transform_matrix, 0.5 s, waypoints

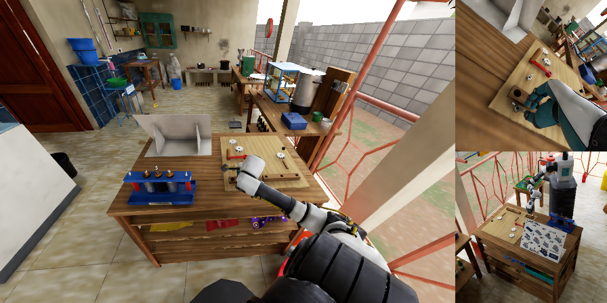R 416 -451 859, 0 0 -100, 80 -60 0, 7, tips 15 36 124, 23 57 125, 7 58 125, -10 40 66, -21 39 60. Base. Head -40 36. Camera 84 -62 1432, 59 -52 -62, -64 -76 3
matrix: 0.605 0.796 0.000 0.416 0.796 -0.605 0.000 -0.451 0.000 0.000 -1.000 0.859; gripper: 0.007; thumb: 0.015 0.036 0.124; index: 0.023 0.057 0.125; middle: 0.007 0.058 0.125; ring: -0.010 0.040 0.066; little: -0.021 0.039 0.060
base: 0.000 0.000 0.000
head: -0.700 0.620

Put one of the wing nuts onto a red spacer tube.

matrix: 0.604 0.797 0.002 0.416 0.797 -0.604 -0.001 -0.450 0.000 0.002 -1.000 0.839; gripper: 0.006; index: 0.023 0.058 0.125; ring: -0.010 0.041 0.066
